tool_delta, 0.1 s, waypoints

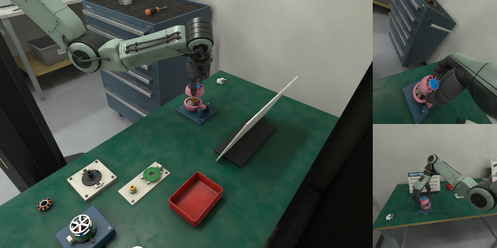R 35 462 745, 0 100 0, 15 0 99, 55, tips 20 17 149, 31 91 150, 8 90 149, -13 52 68. Base. Camera 569, 0 66 75, 100 -1 0

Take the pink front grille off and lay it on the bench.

R497512496500500516486t501517498i499490499m500492498r500500500 B500500500
